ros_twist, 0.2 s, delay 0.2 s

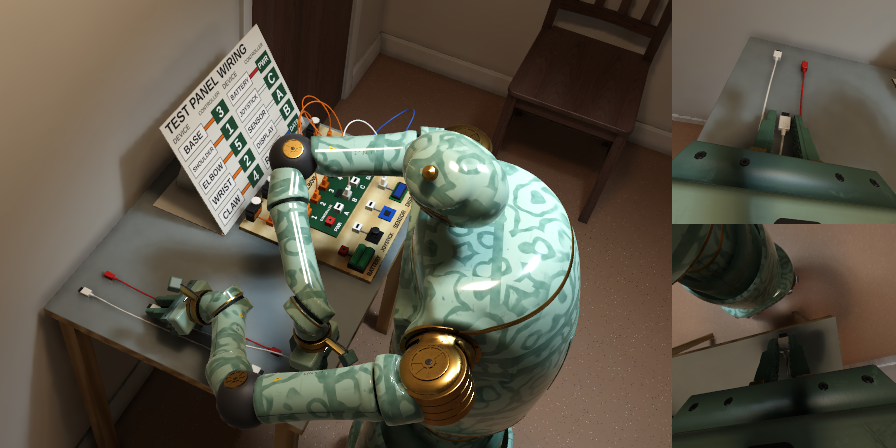R 285 83 53, -16 6 -98, 28 96 1, 15. L 646 -22 20, 80 -21 -56, -27 -96 -2, 23. Base. Camera 234 874 1433, 5 -65 -76, -98 -18 9

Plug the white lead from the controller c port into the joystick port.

right_twist: {linear: {x: 0.000, y: 0.000, z: 0.000}, angular: {x: 0.00, y: 0.00, z: 0.00}}
right_gripper: {position: 0.000}
left_twist: {linear: {x: 0.003, y: -0.001, z: -0.009}, angular: {x: 0.00, y: 0.00, z: 0.00}}
left_gripper: {position: 0.023}
cmd_vel: {linear: {x: 0.000, y: 0.000}, angular: {z: 0.00}}
